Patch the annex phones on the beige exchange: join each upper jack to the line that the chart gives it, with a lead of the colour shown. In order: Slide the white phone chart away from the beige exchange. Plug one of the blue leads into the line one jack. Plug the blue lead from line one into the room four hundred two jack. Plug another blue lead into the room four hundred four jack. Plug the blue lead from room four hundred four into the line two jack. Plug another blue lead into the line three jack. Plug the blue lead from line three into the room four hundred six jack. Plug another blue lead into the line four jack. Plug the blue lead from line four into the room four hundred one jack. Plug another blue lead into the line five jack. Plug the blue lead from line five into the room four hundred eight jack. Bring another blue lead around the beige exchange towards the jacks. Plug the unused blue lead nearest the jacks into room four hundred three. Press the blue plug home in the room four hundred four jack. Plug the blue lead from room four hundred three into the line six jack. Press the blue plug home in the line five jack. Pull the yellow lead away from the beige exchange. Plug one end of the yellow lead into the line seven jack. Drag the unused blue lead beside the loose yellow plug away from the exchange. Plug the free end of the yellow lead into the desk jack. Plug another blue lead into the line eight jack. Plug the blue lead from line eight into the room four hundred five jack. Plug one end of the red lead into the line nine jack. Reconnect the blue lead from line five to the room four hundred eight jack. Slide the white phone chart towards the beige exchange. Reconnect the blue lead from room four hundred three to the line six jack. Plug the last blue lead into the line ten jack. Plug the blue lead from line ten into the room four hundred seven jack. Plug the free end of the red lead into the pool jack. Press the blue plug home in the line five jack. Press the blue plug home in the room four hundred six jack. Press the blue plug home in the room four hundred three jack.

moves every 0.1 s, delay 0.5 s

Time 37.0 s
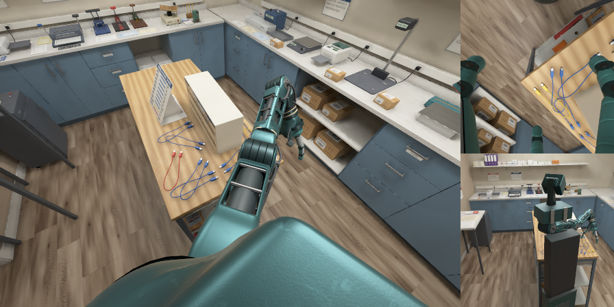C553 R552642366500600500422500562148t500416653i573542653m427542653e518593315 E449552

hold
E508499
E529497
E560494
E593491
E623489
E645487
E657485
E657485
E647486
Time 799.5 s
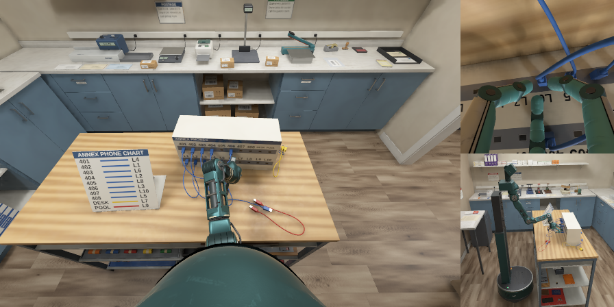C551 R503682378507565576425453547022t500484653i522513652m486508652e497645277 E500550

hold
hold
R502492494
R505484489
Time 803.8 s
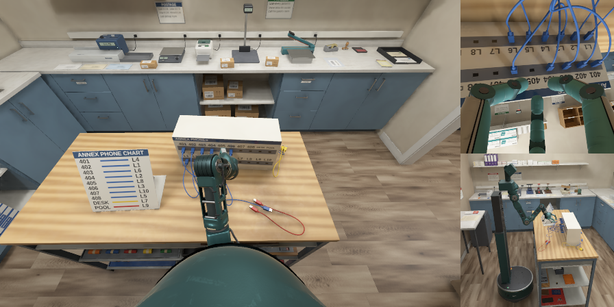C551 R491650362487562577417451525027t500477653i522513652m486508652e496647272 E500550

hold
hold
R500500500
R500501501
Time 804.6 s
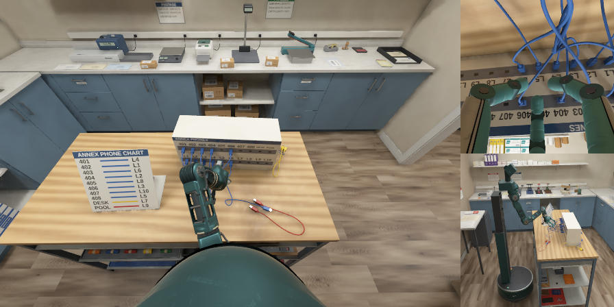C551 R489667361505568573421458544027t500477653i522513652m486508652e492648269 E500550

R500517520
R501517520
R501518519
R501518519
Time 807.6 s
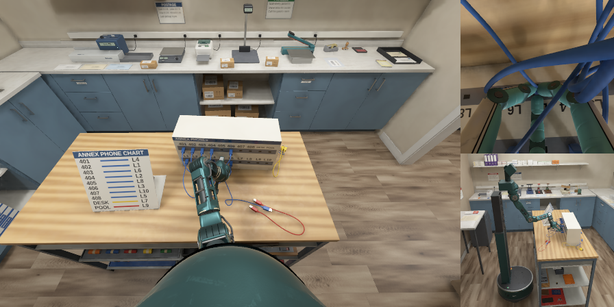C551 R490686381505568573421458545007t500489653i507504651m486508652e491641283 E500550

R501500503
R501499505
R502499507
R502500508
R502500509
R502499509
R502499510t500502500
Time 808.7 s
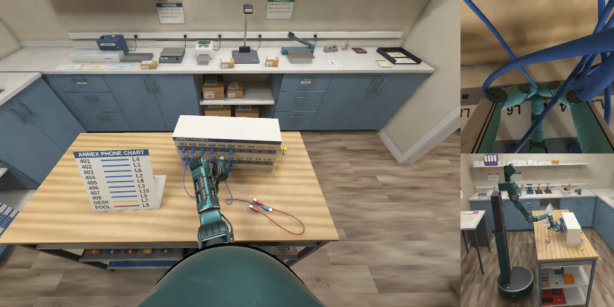C551 R490686382505568573421458545006t500490653i508504651m486508652e491641285 E500550

Rt500513493
hold
R501500507
R501500503
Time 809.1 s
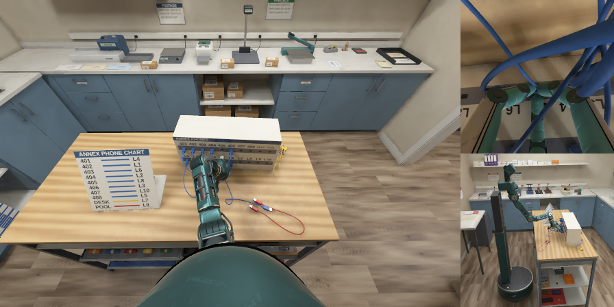C551 R490686383505569572421458545007t500489654i508505651m486508652e491640286 E500550

R501500500
R501501497
R501501497
hold
R501500498
hold
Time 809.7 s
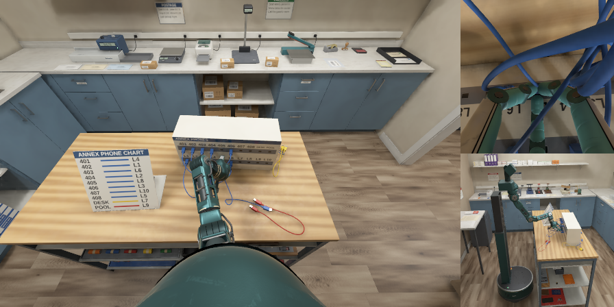C551 R490685382505568573421458544006t500491653i509505652m486508652e491640285 E500550

Rt500487501i503502499
Rt500489498i509505499
Rt500489498
Rt500487499i509505499
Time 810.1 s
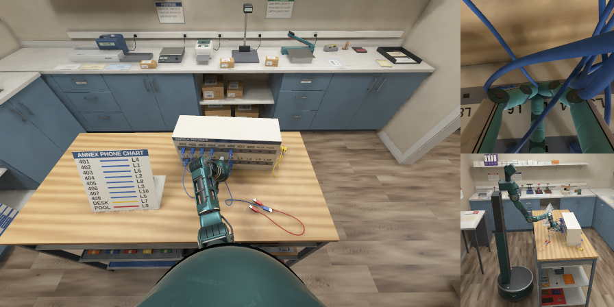C551 R490685381505568574421458544005t500493652i508505652m486508652e491641283 E500550

Rt500491502i508505501
Rt500495503i505503502
hold
hold
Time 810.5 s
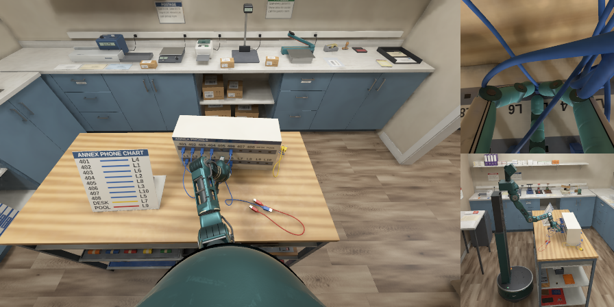C551 R490686380505568573421458545013t500485650i512507650m486508652e491641282 E500550

hold
hold
R499497497
R499494492
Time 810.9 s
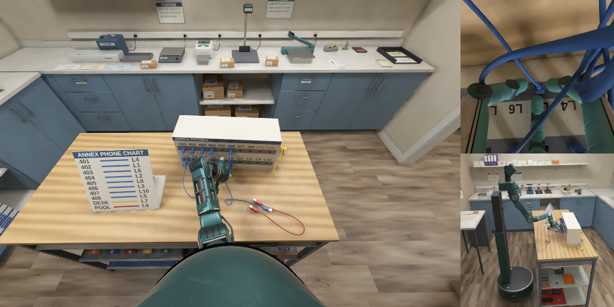C551 R490686380505568573421458545026t500476652i521512652m486508652e491641282 E500550

R498489487
R498486483
R498483481
R498484481
R498484482
R498484482
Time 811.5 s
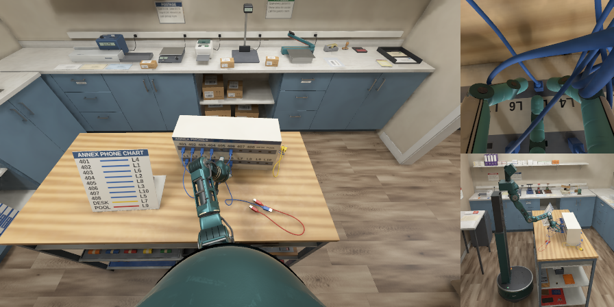C551 R490684378505568573421458545026t500476652i521512652m486508652e491642281 E500550

R498484481500499500500
R497483482
R497484482
R498484484
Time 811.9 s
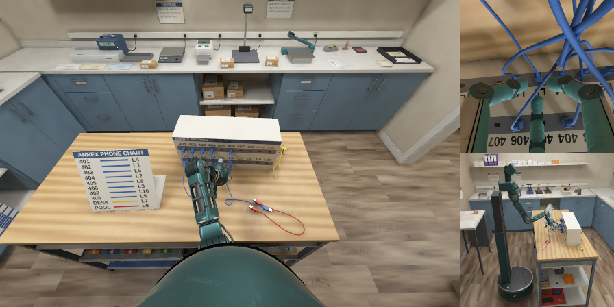C551 R489677371505568573421458545026t500476652i521512652m486508652e492645276 E500550

R499488488
R499492493
R500496497
hold
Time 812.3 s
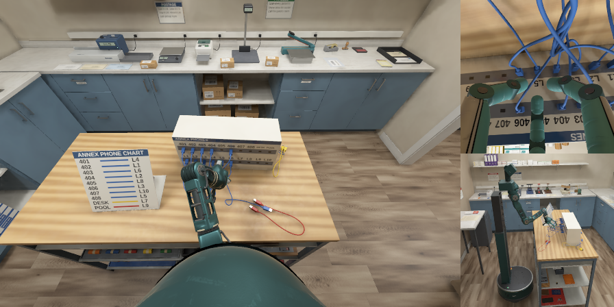C551 R488670363504568574421458544026t500476652i521512652m486508652e492647271 E500550

hold
hold
R507503503499498499500
R517507507497496499500
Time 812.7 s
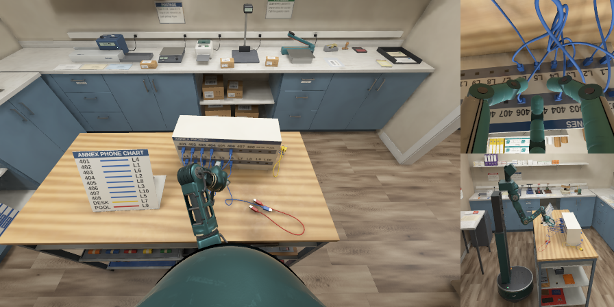C551 R488666358504568573421458544026t500476652i521512652m486508652e492648268 E500550

R529512510495493500500
R538514511493491500500
R543515511493490500500
R543514512494490499500
R543514511495489500500
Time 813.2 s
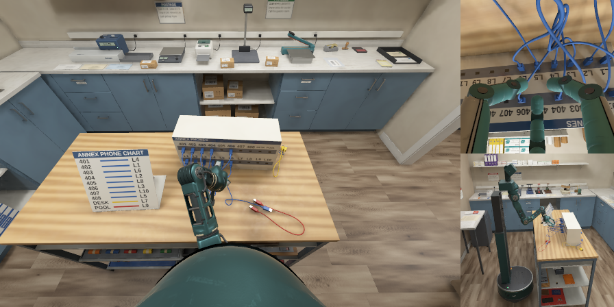C551 R489666359504568573420458543026t500476652i521512652m486508652e493648268 E500550

R543514510496489500500
R544514509498489500500
R545514508499488500500
R545514507500488500500
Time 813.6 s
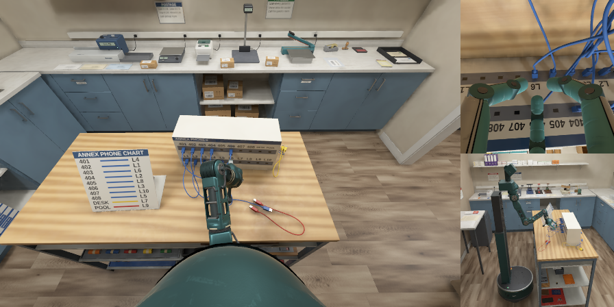C551 R502672363496574567415462537026t500476652i521512652m486508652e498647271 E500550

R544513507501488499500
R543513506502489499500
R544512505503489499500
R545511503504490498500
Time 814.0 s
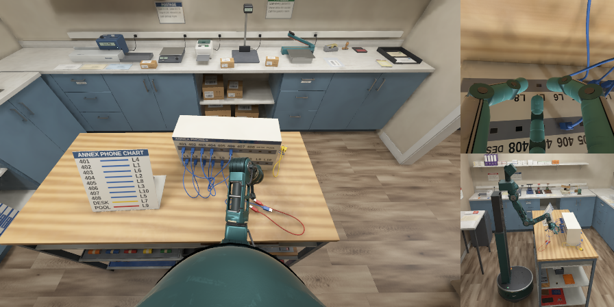C551 R520678368485578561410464525026t500476652i521512652m486508652e506646274 E500550

R544510502505491497500
R534507501505494498500
R521504500503497498500
R509501500
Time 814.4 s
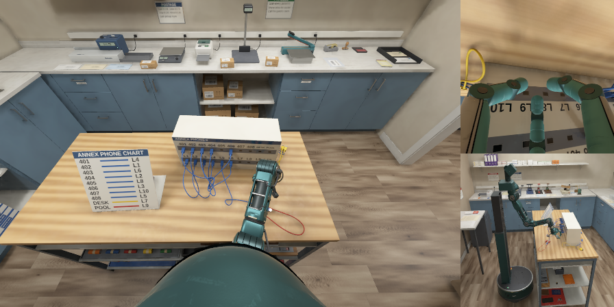C551 R538683371475578558407464508026t500476652i521512652m486508652e515644278 E500550

R502500500
hold
hold
R499504502
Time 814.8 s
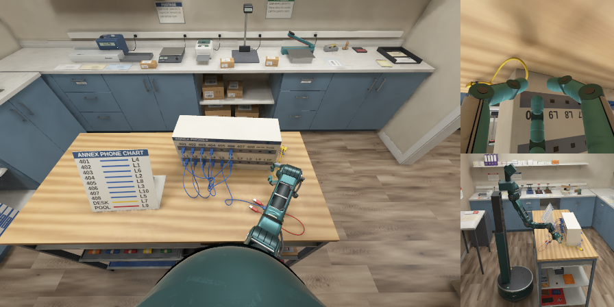C551 R555688372469575559406466494026t500476652i521512652m486508652e524641280 E500550

R497507505
R495511508
R494513511
R493513512
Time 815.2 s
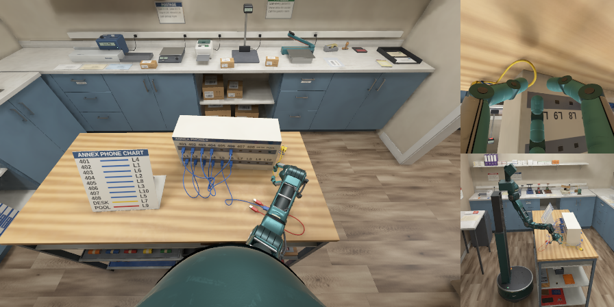C551 R558688372469575559406467493026t500476652i521512652m486508652e525640280 E500550

R494513511
R495510508
R497506506
hold
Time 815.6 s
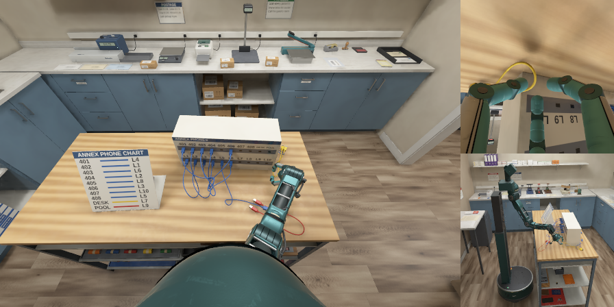C551 R556691374469575559406467493026t500476652i521512652m486508652e525640281 E500550

hold
R500500500
hold
Rt500508500i491495500m503498500
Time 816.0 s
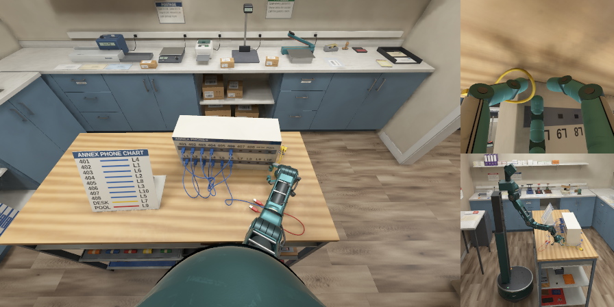C551 R554696378469575559406467493026t500476652i521512652m486508652e525637285 E500550

Rt500514500i491495501
Ri491495501
Rt500506500i492495499
Ri494497499
hold
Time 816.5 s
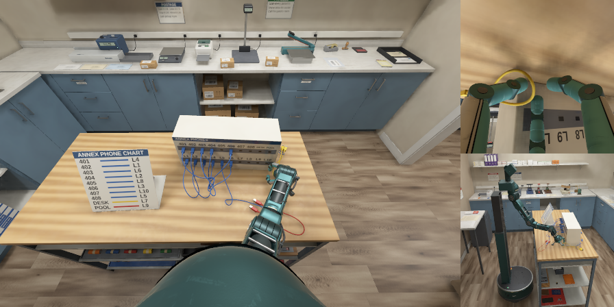C551 R554696379470575559406467493026t500476652i521512652m486508652e525637286 E500550

hold
hold
hold
hold
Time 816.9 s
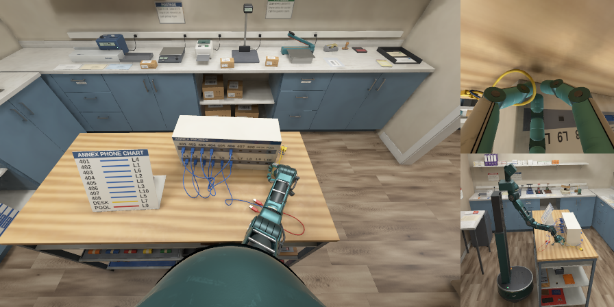C551 R554696379470575559406467493007t500489652i511506653m489506652e525637286 E500550

R501499494500501501500
R502498487
R503498479500501500500
R503497475501502500500
R503498471500502500500
R502499470500502500500
R501499470500502500500
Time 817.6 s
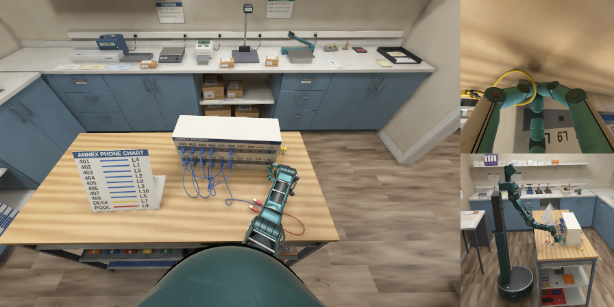C551 R554696378470574559406467493004t500489652i507504652m489506652e525637285 E500550

R500499470500502500500
R500498470500502500500
R500499470
R499499470500502501500
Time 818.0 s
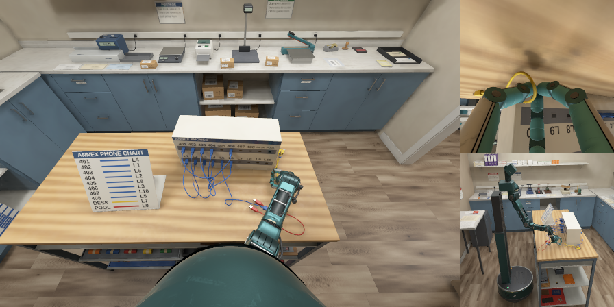C551 R555695369471574560406467496004t500489652i507504652m489506652e522643276 E500550

R499499471500502501500
R498499471500502500500
R499499472500502500500
R499499478
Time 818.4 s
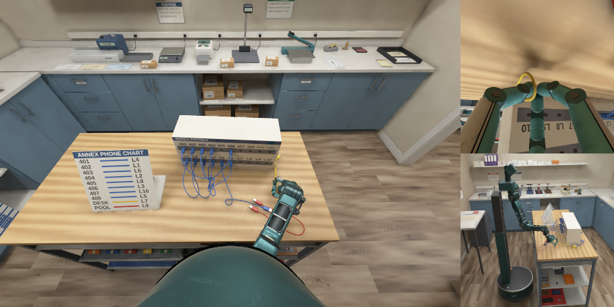C551 R556695356473574561406467499004t500489652i507504652m489506652e518648265 E500550

R500500486500501500500
R500500494
hold
R500500500
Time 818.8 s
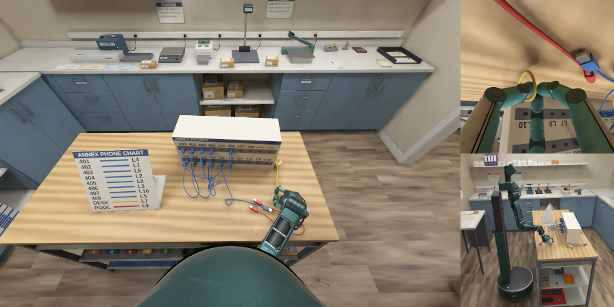C551 R556694344475574562406467501004t500489652i507504652m489506652e514651256 E500550

hold
hold
hold
hold
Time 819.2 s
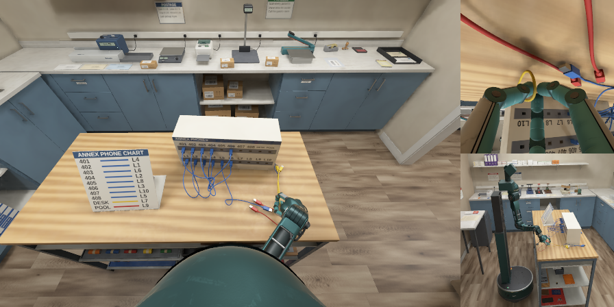C551 R556694337476574563406467503004t500489652i507504652m489506652e511652252 E500550

hold
R500499495500499500500
R501498489
R501498482500498500500
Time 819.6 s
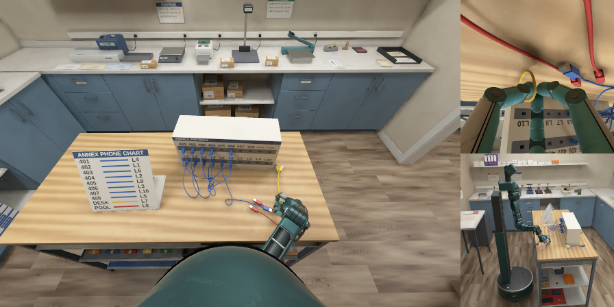C551 R556694337476574563406467503004t500489652i507504652m489506652e511652251 E500550

R501498477500497500500
R501499474500497500500
R501499473500497500500
R500501473500497500500
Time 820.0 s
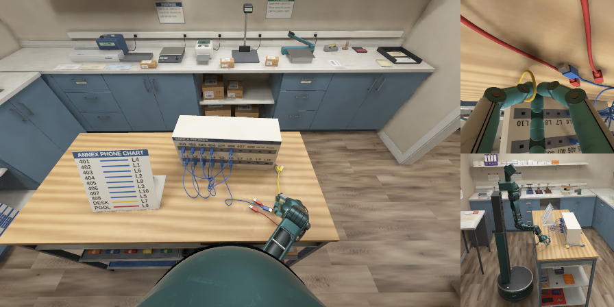C551 R556694336475574562406467502004t500489652i507504652m489506652e510652251 E500550

R500502474500497500500
R500504474500497500500
R500504476500497500500
R500504481
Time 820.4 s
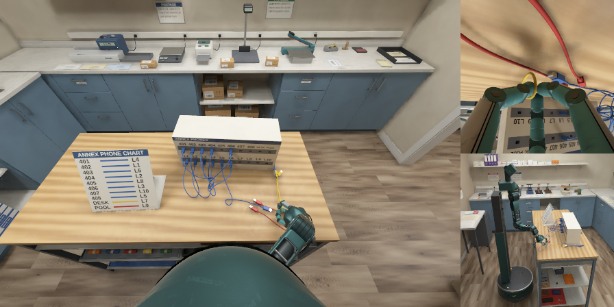C551 R556693327473574562406467499004t500489653i507504652m489506652e508652247 E500550

R500503488499498500500
R500502495499499500500
hold
R500500500
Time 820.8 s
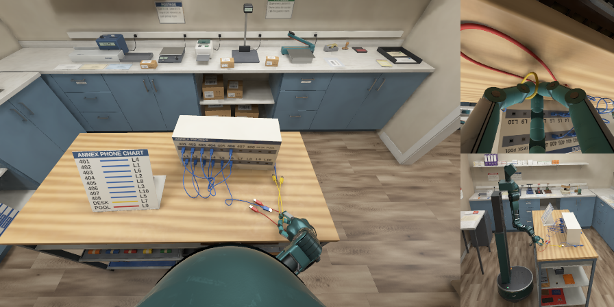C551 R556694316470574560406467495005t500489653i507504652m489506652e504653242 E500550

hold
hold
hold
hold
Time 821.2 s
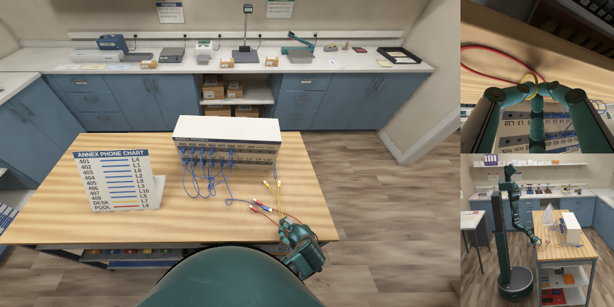C551 R557695311469574559406467493005t500489653i507504652m489506652e502653241 E500550

Rt500486499i509505499m494504500
Rt500487499
Rt500484500i510506500
Rt500490500i508504501
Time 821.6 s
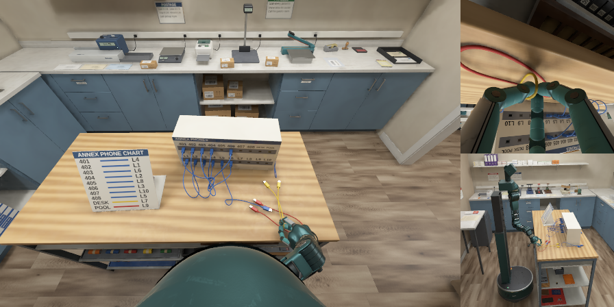C551 R557695311469574559406467493005t500489653i507504652m489506652e502653241 E500550

hold
Rt500498500
hold
hold
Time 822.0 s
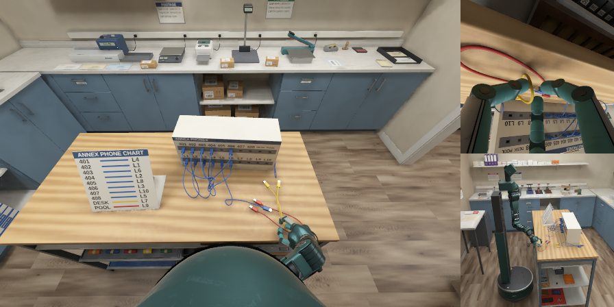C551 R556695311469574559406467493021t500477652i514508651m485509652e502653241 E500550

hold
R500491500
R500480502
R500471506501502501500
R501469511501505501500
R502476517501510502500
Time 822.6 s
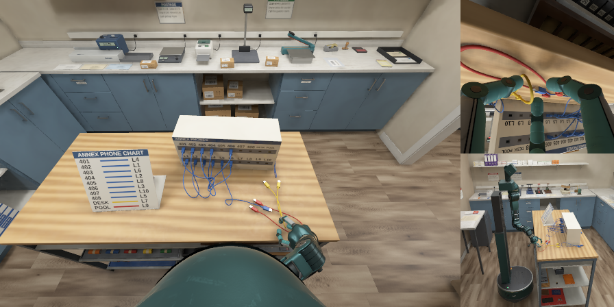C551 R557695311469574559406467493033t500469652i520512652m483510652e502653241 E500550

R502486523501514504500
R503494525501516505500
R503497524502517505500
R503498523502517504500
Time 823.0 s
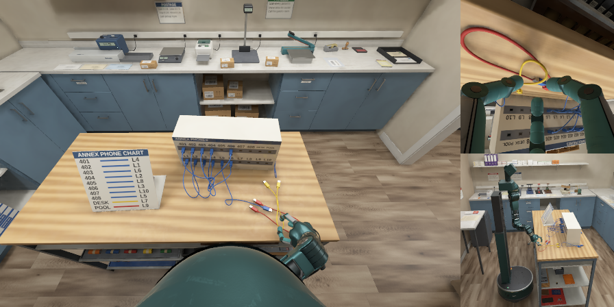C551 R557688313470574560406466494033t500469652i520512652m483510652e503653242 E500550

R502498523502517504500
R502498525501517504500
R502499528501517504500
R503501531502517504500
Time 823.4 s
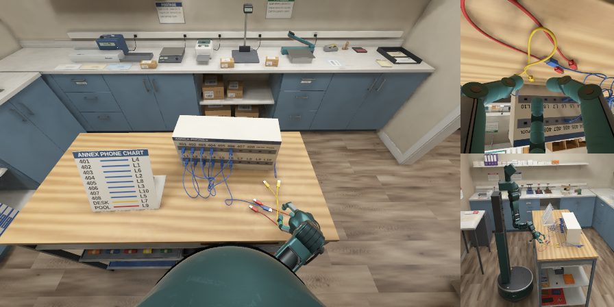C551 R558681321478572566408462511033t500469652i520512652m483510652e506653245 E500550

R504505533502517504500
R504511536502517504500
R504516538502516504500
R503520539501516504500
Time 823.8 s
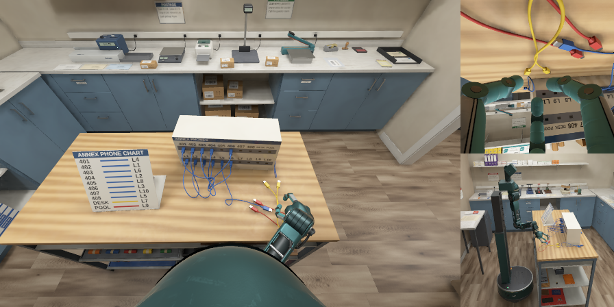C551 R559680331491570571416456531033t500469652i520512652m483510652e508652248 E500550

R502521537501515504500
R502517528501511503500
R502512518501506502500
R502505508500503501500
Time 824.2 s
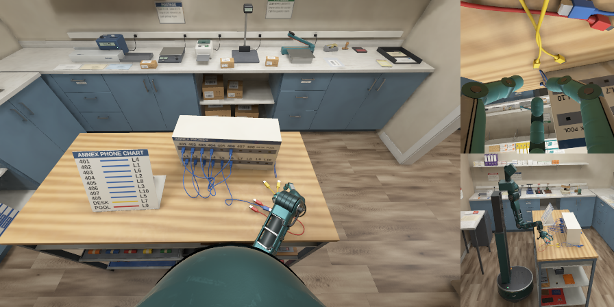C551 R561682345504568574428451549033t500469652i520512652m483510652e512651257 E500550

R501501502500501500500
hold
hold
Rt500510500i507504500m503498500
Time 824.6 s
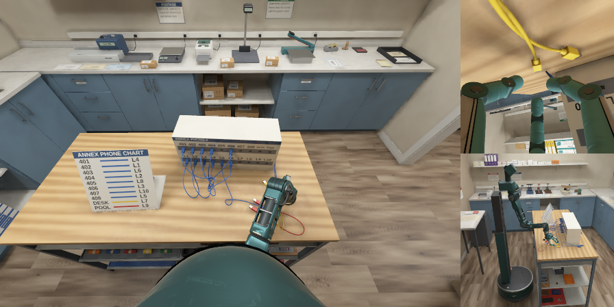C551 R562691359516567573442446562033t500469652i520512652m483510652e515647268 E500550

Rt500511503
Rt500512502
Rt500515499i502501500
hold
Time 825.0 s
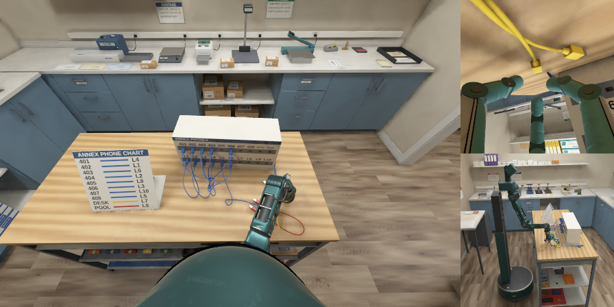C551 R562692362517567572444446563033t500469652i520512652m483510652e515647271 E500550

hold
hold
hold
hold
